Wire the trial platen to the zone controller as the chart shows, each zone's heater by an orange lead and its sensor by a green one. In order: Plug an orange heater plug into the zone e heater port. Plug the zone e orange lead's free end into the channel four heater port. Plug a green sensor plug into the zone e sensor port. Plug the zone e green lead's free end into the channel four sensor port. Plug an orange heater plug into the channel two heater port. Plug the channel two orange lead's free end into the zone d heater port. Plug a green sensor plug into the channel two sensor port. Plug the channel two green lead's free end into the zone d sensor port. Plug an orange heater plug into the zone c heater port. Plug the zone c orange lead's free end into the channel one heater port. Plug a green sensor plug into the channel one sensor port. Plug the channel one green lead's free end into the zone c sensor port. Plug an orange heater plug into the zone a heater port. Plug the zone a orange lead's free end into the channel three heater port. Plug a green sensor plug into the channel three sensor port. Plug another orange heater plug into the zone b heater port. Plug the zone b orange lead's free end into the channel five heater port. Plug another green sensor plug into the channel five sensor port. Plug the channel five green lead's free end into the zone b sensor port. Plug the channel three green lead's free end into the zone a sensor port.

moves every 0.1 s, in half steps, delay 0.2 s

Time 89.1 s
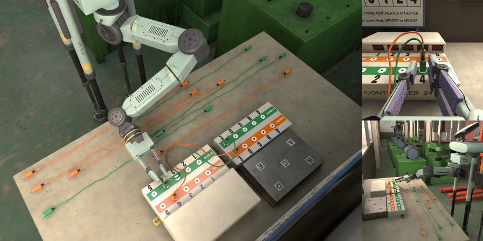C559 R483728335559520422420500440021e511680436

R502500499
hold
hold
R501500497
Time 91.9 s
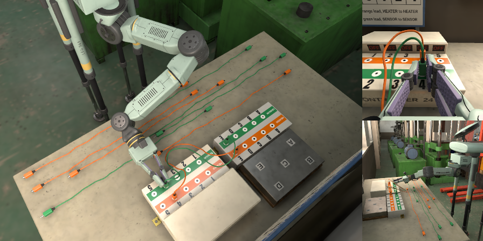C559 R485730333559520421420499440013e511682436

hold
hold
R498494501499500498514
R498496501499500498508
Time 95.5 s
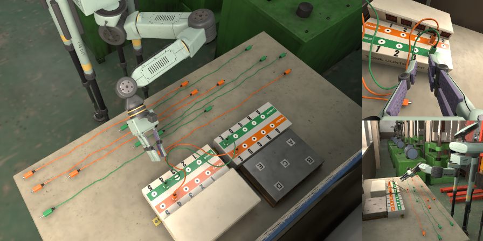C559 R482721353542559431430473434021e520677459

R506508513515480529500
R503506512513478527500
R504506509514476524500
R504506509513476523500
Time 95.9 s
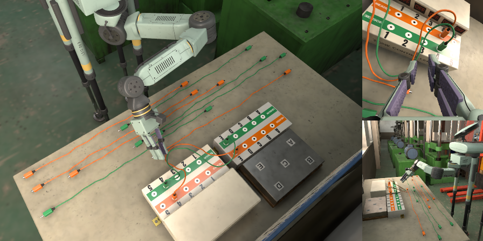C559 R483723355536574444445468423021e520679458

R504504509513474523500
R502504511513472523500
R501504509513474523500
R500506510512474521500
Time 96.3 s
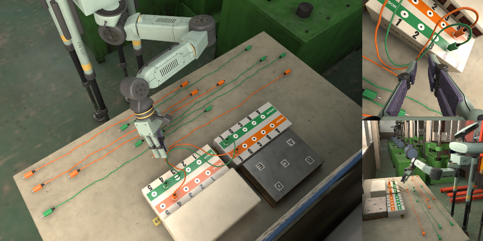C559 R484724357531585457466468412021e520681455

R500506510511472519500e497500488
R498504508509472520500
R498504508509470520500
R498506511509470520500
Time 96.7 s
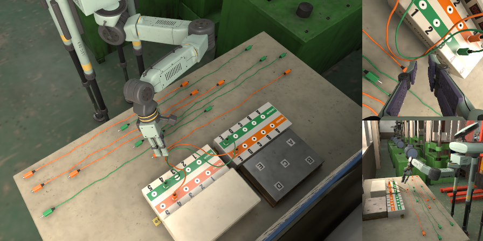C559 R484725360524593470489472405021e519682452

R497504509509470520500
R497504509509470520500
R496504508508470519500
R494506509508470519500e501506497
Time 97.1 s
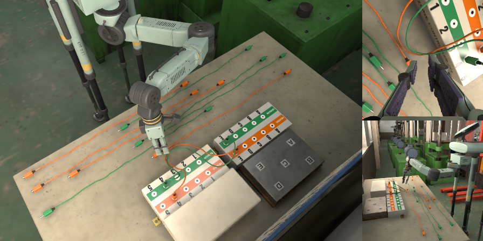C559 R483726362514597481514479403021e519684451

R494504509508470519500e501506502
R494506509507470517500e502510503
R494508509505468518500e503516505
R492508510505470518500e506516508
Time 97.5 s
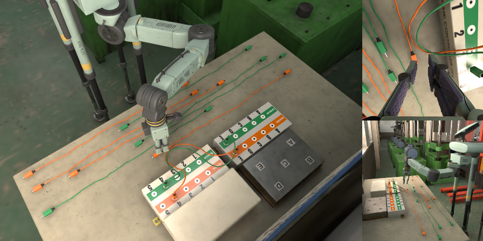C559 R482727363504599488538488408021e519686450

R491512511504472517500
R491516508503478512500
R494520506503488508500
R498518504
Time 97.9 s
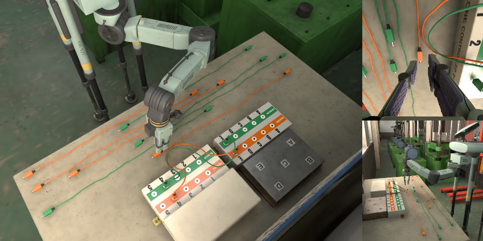C559 R481729365493599492558497419021e519689451

R498512501
R498506501500500500500
hold
hold
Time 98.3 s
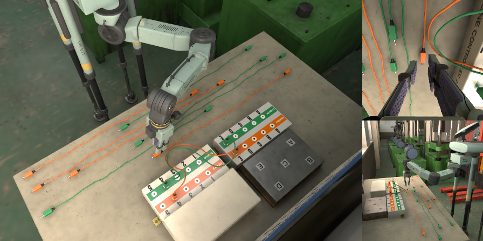C559 R480732366490599492562500422021e520692452

R500504500
R499514498
R499528498497504502500
R502538499496508505500
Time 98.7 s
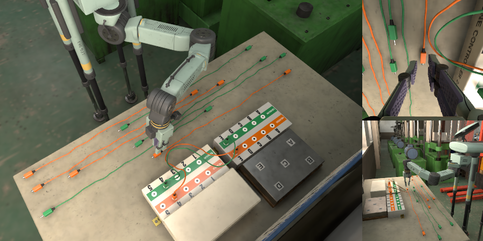C559 R480733366490599492562500422021e520692452

R502544499498506504500e504526509
R502544499498504501500e501520509
R502532499e501516504
R502518499e499508503
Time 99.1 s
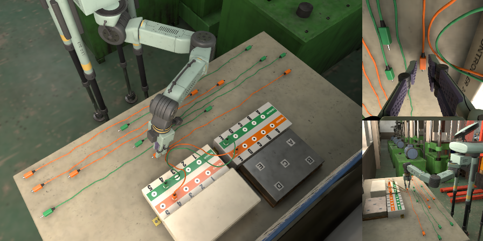C559 R480742366488599491559500419021e521697454

hold
hold
hold
hold
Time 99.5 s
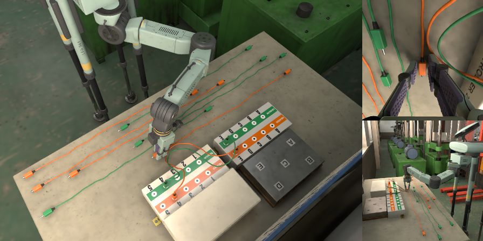C559 R480745366488599491559500419021e521700454

R500502500500500500479
hold
hold
R500502500501500502500
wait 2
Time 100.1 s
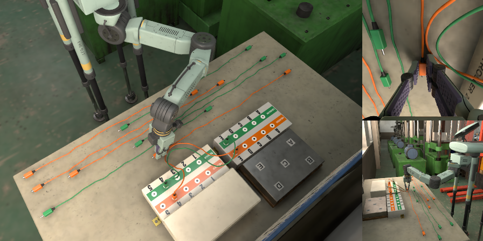C559 R480745366488599490559499419014e521700454

hold
hold
R498494501
R500482500499500498500
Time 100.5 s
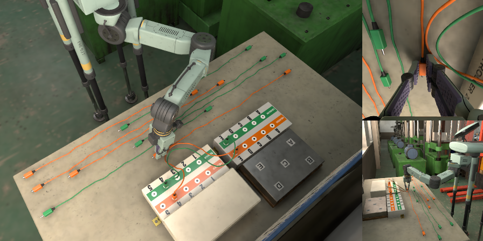C559 R480745366488599491559500419013e521700454

R505466497497506492500
R511456495497512485500
R516454492496518476500
R519456489494520473500
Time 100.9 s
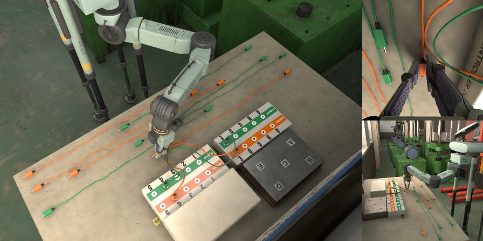C559 R480741366490599490557498418013e521698454

R520460491493522471500e494450494
R522464490493522471500
R522466490494522470500
R522468490494524470500
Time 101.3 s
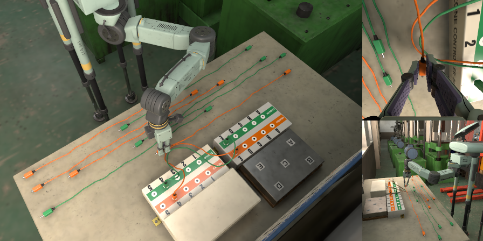C559 R484732364506599486544485411013e520688452

R523468487493524471500
R522470485493522471500
R522472485493522471500
R524472486493524471500
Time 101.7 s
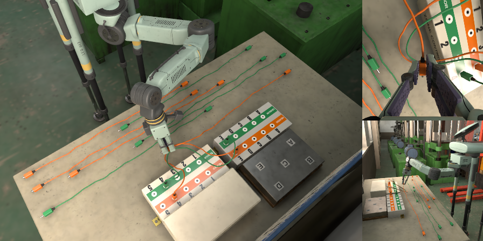C559 R489725361525595479523473406013e518681452

R527474487494524473500
R528474484495522472500e497472514
R529476483495522472500e497472514
R528478484493522471500
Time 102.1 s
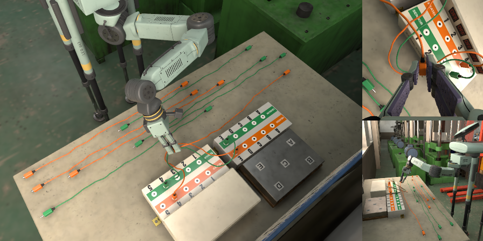C559 R494719358539587469500466406013e518676454

R528482484493522471500
R527486482494524470500
R521492481494522470500
R518494483493520468500
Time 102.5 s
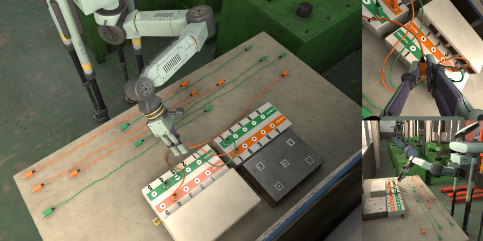C559 R500715355550575458478464409013e518671457

R516498484493520468500
R517502486493520468500
R515506487493518468500
R511506488493518468500
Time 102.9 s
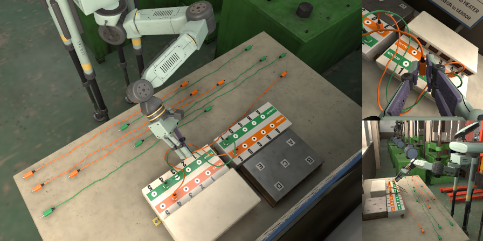C559 R505713351559561447456468416013e518669459

R510508486493518468500
R509510484495518467500
R509512484495518467500
R507514486495520467500
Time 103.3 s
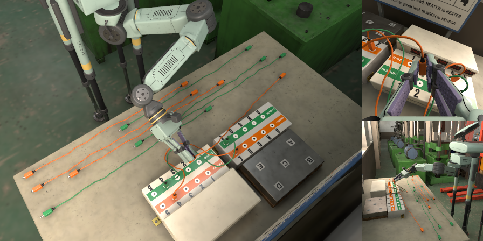C559 R507715348563544436439477424013e518669461

R508518483495520467500
R509524477493518468500
R509530470495514475500
R512534468498510482500e499522477
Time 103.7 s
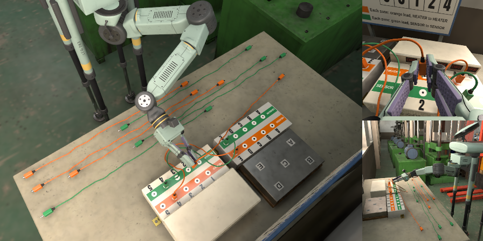C559 R509718345562526426425491434013e519671461

R511528473499506491500
R506518484
R502508492
hold
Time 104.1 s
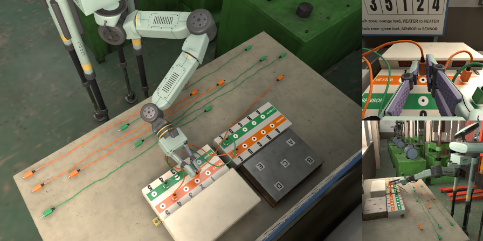C559 R511724338559515421420500440013e519676456

hold
hold
R501504502
R501506502
R500508500
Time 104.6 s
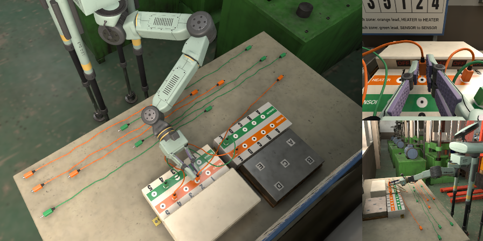C559 R512725337559516421420500440013e519677455

R500508500
R500508500
R500506500
R500506500
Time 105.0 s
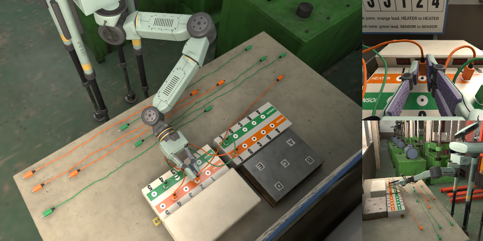C559 R512726337559516421420500440013e519678455

R500508500
hold
hold
hold
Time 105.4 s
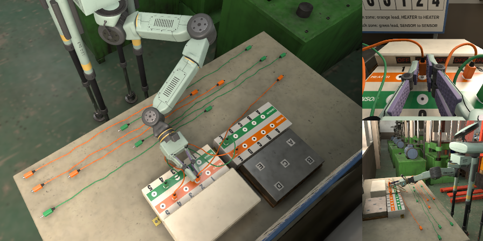C559 R512728337559515421420500440013e519679455

R498506501
R498510501
R498512501503500501500
R498514501504500502500
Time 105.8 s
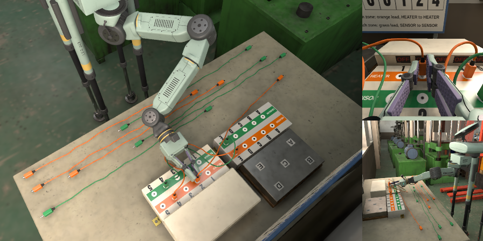C559 R512728337559515421420500440013e519679455

R500516500
R501518502
R500520500505500504500
R498518501
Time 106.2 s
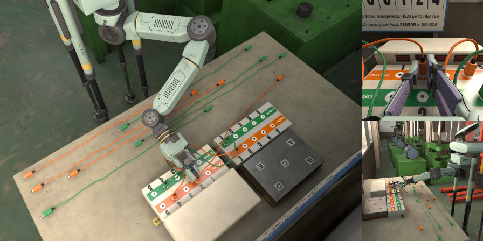C559 R512729337559515421420500440013e519680454

R498518501
hold
hold
R500512500504500502500
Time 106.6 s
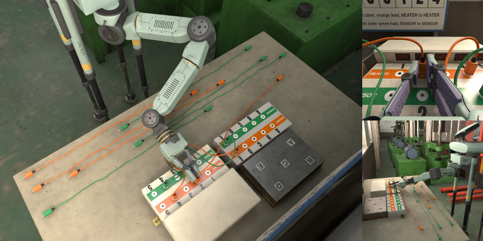C559 R512730337559515421420500440013e519681454

R498506501501500502500
R499500503
R499494503
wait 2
R499494503499500498514
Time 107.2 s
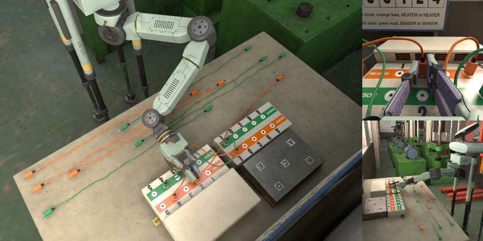C559 R512730337559516421420500440013e519681454

R498496501499500498508
hold
hold
hold
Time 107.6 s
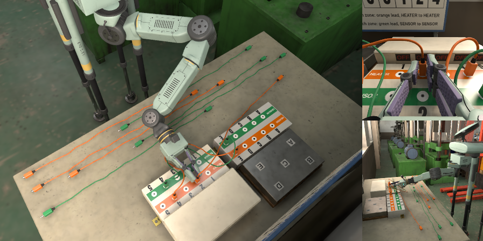C559 R512729338559515421420500440019e519680455

hold
hold
R496498508
R488496515
R482490527
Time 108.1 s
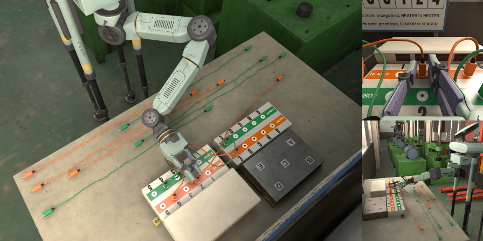C559 R512729338559515421420500440021e519680454

R473484535e500478514
R472474538
R473470535
R482476524
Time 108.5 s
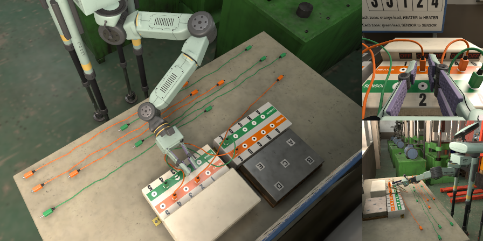C559 R507727344559515421420500440021e519678457

R487484513
R494492506
hold
hold
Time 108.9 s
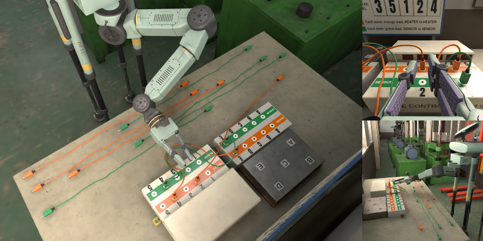C559 R503722348559515421420500440021e519674460

hold
R497496507
R494490516500502500500
R498484533501508497500e506488544
R507482546502514492500e514500582
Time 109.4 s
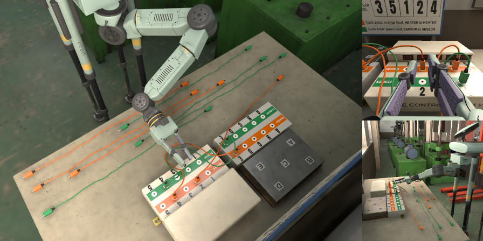C559 R503721350559515421420500440021e519673460

R524482561503522486500e512500625
R539486572503528483500e504508664
R550490575507530481500e488496672
R555494571509530482500
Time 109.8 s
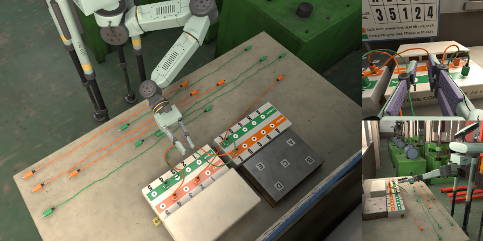C559 R506718360550513414413507451021e521672476

R560498568512528482500
R565500567516524484500
R570502564519522485500
R572502565522520485500
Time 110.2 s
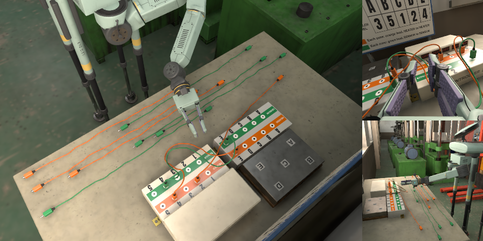C559 R518716375533514407407522470021e516670509

R574504563523518487500
R572504560524514489500
R570506561527512489500
R567506563529512490500
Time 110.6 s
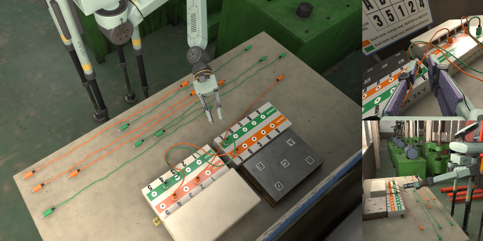C559 R533717389522526406407534487021e506667528

R571506566533512492500
R571504563534510494500
R568506558534510494500e498486497
R567508556534508494500e506494491
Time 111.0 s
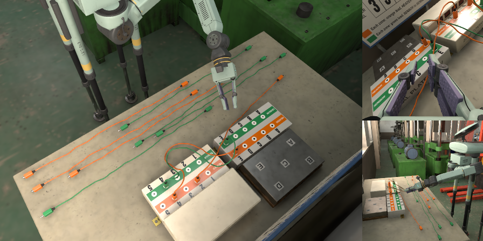C559 R548718402517545412409542504021e500665534

R565508553534508496500e512498485
R562506552535508495500e515504480
R558506550535508495500e520510477
R558506550537508497500e525514473
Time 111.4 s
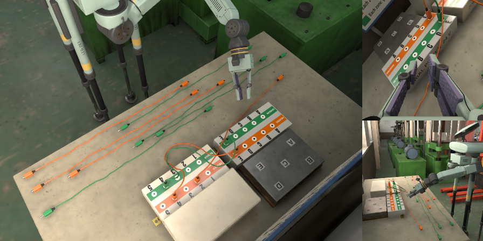C559 R562719414513565425412542521021e501664533

R557506549537508497500e528510467
R559506547537508497500e527498458
R556508544535510495500e528500452
R555510542537510497500e529502449
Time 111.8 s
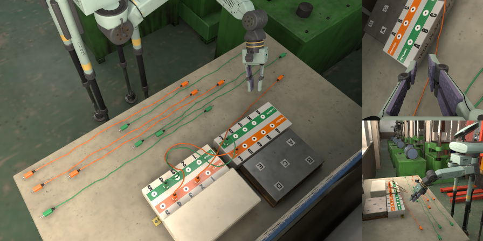C559 R574720426511582444414537536021e506667528

R555514545538510496500
R552512545535510495500
R550512546535510495500
R551512543535510495500
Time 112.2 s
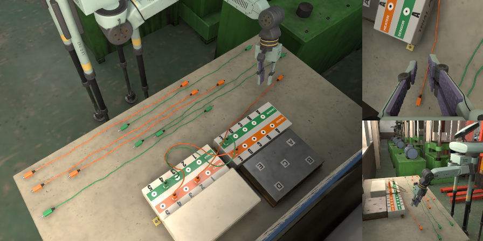C559 R586722436510594466418527551021e511667518

R550512541537510494500
R550514541537512494500
R553516544535512495500
R552520542533512495500
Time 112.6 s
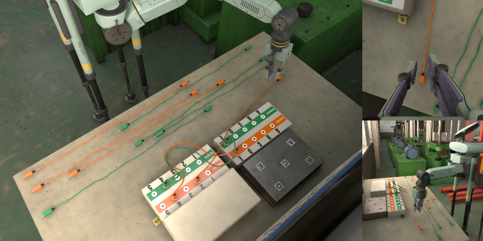C559 R597725446511599490423515562021e516666506

R548526540530510494500
R538528532523508494500
R527526518
R514522507503502498500
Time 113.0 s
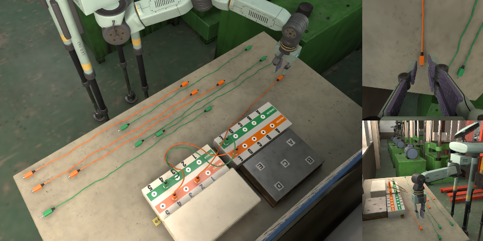C559 R607729455513598511428502570021e520669493

hold
R502506499502500499500
hold
hold
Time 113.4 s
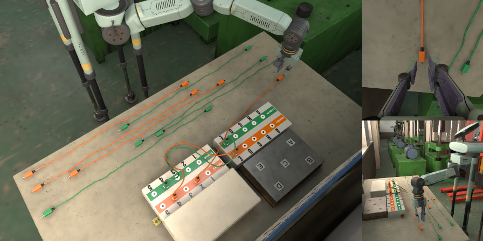C559 R610733457515598514429500571021e521672490

R502506499
R502512499
R502528499500502500500
R502540499500504500500
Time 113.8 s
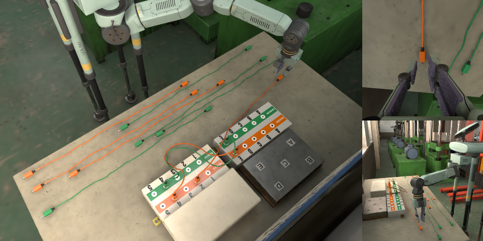C559 R610734457515598515429500571021e521672490

R503544501
R500542500
R500532500
R500518500
